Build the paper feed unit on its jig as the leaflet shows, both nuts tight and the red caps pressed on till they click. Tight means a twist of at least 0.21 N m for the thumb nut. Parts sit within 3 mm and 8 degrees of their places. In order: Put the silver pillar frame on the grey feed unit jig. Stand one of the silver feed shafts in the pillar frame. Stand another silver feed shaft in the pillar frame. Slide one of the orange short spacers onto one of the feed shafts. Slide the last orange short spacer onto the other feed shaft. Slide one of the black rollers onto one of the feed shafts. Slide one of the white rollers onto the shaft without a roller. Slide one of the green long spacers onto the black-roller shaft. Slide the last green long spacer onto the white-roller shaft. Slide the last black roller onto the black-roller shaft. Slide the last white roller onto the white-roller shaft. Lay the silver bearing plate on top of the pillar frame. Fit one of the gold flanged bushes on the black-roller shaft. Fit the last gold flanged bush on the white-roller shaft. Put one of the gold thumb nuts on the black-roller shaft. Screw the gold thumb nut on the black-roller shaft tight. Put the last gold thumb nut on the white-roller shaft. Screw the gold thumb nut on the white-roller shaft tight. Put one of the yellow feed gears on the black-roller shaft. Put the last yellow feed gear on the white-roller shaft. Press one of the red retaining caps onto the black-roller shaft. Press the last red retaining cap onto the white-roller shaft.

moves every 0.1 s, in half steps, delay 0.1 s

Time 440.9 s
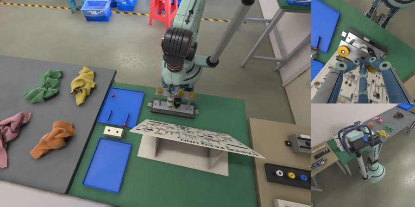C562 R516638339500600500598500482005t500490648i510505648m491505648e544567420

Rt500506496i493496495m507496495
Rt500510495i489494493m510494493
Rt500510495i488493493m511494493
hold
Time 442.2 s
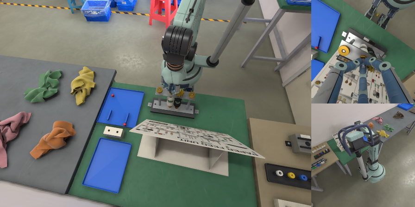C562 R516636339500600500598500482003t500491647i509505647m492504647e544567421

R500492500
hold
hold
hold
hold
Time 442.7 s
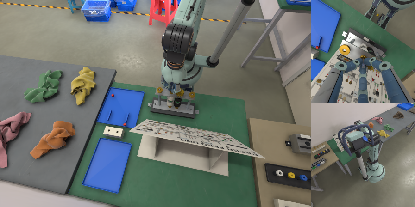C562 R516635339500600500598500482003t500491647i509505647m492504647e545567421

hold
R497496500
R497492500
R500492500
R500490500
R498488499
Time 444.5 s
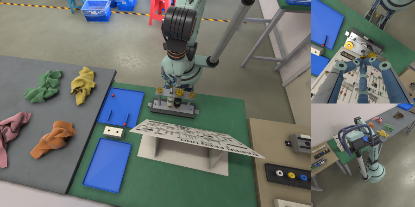C562 R515623339500600500598500482003t500491647i509505646m492505646e545567421

R498490499
hold
R500498500
hold
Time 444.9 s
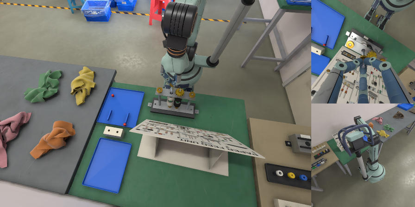C562 R515621339500600500598500482003t500491647i509505646m492505646e545567420

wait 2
R500496500
R500490500
R498486499
R497484500
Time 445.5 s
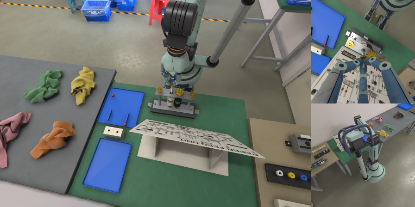C562 R515620339500600500598500482003t500491647i509505646m492505646e545567420

R498484499
R500482500
R501482498i489494493m510494494
R501482498
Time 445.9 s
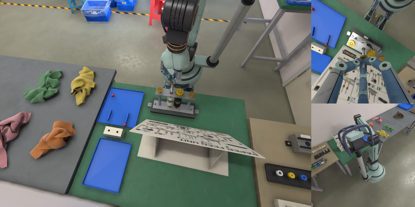C562 R515616339500600500598500482003t500491647i509504646m492505646e544567419

R500484500
R500484500
R500480500
R502480501
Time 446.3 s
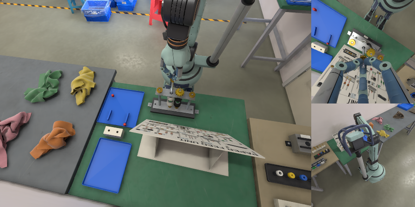C562 R515612339500600500598500482003t500491647i509505646m492504646e544568419

R503482500
R501482498
R498480499
R497480500
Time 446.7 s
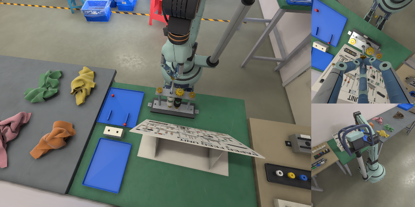C562 R515608338500600500598500482003t500491647i509505646m492504646e544568418

R499480502
R502478501
R502476501
R500478500
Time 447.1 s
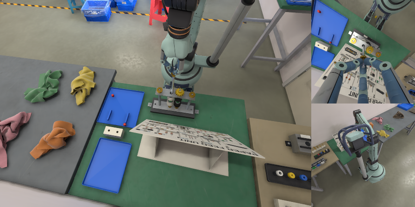C562 R515604339500600500598500482003t500491647i509505646m492504646e543568417

R498482499
R498486499
R500490500
R500492500
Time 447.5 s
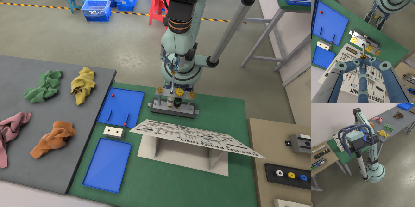C562 R515600339500600500598500482003t500491647i509505646m492504646e543568415

R500494500
hold
hold
hold
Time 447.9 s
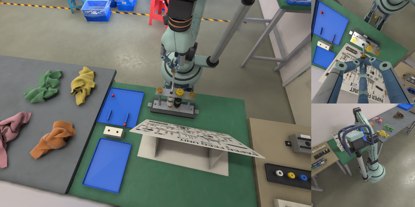C562 R515599339500600500598500482003t500491647i509505646m492504646e543568415

hold
B497500500
B489500500
B477500500
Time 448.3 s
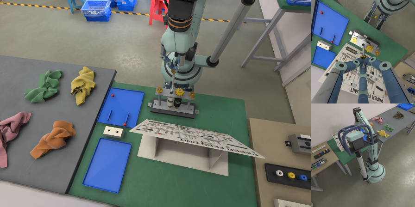C562 R515599339500600500598500482003t500491647i509505646m492504646e543568415

B465500500
B455501500
B447501500
B441501500
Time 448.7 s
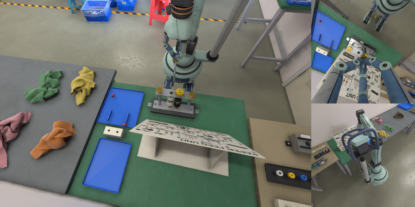C562 R518599355500600500598500482003t500491647i509505646m492504646e545568429

B438500500
B435500500
B436501500
B439501500
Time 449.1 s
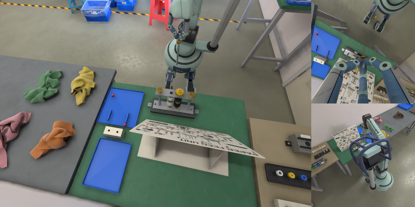C562 R523599383500600500598500482003t500491647i509505646m492504646e550568455

B446501500
B452500500
B461500500
B471500500
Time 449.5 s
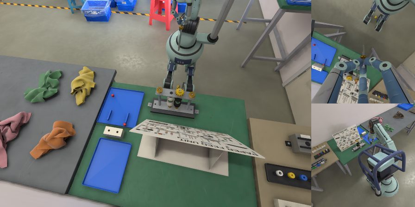C562 R528599406500600500598500482003t500491647i509505646m492504646e555568479

B483500500
hold
Rt501509495i489492493m510495494
hold
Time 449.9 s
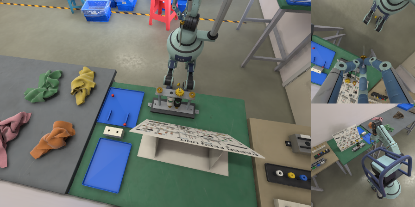C562 R529599412500600500598500482003t500491647i509505646m492504646e556568488

hold
hold
hold
R502524497
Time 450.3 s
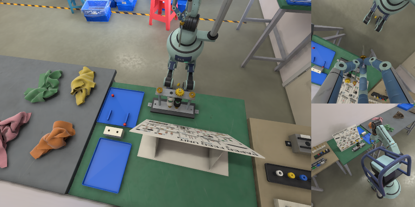C562 R528599411500600500598500482003t500491647i509505646m492505646e556568487

R503552492500502500500t501514492i484490489m516492490
R503572490t501517490i480488485m520490486
R502584487503502500500t501517490i479487485m520489486
R507592487503504500500t501517490
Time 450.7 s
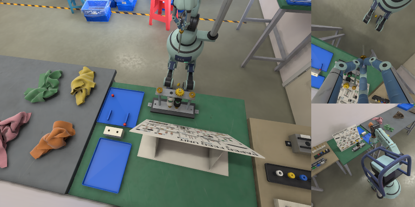C562 R529611410500600501598500481002t500492646i509505646m493505646e557568489

R511594488t501517490
R511590491500504500500
R509590491503506500500
R507594493
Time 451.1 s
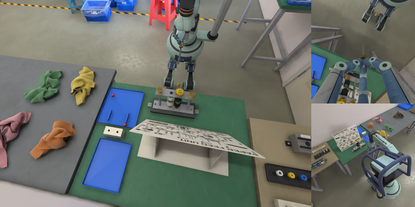C562 R531632407501600502598500478002t500492646i509505646m493505646e556568489

R507598493503504500500
R508594496503506500500t501516490
R508592496503506500500t501516490
R510592497503506500500t501516490
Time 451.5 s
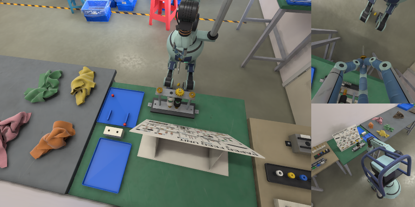C562 R533653406501600505597500475002t500492646i509505646m493505646e554569484

R511596495503506500500t501516491i479488485
R509596494504506501500
R509598494504506501500
R508602496506508499500t501516491
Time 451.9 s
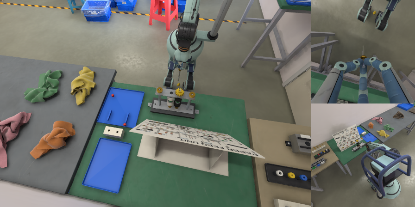C562 R535675405501600509595501470002t500492646i509505646m493505646e552571476

R507600497506508499500t501516491
R510600503504508501500t501516491
R513594507504508501500t501516491
R512596511506508499500t501516491
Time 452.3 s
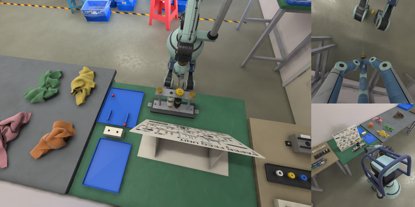C562 R537697405502599513594503465002t500492646i509505646m493505646e549576462

R509596511507508500500t501516491
R508598513507508500500t501516491
R510596514507508500500t501516491
R507594515507510500500t501516491i478488485
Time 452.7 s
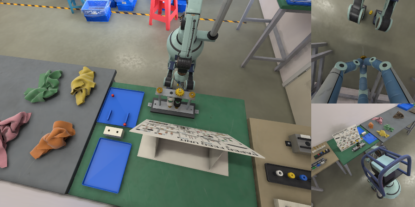C562 R539719408503598519591505459002t500492646i509505646m493505646e547585447

R506594516509510501500t501516491
R504594518510510500500t502516491
R506592522510510500500t502516491
R506592522509510501500t502516491
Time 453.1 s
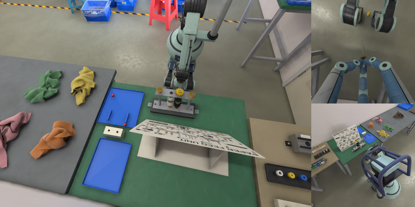C562 R540740412505596526588508453002t500492646i509505646m493505646e544598433

R505590521510510503500t502516491
R506590522512510501500t502516491
R507590525512510501500t502516491
R506592526513510502500t502516491
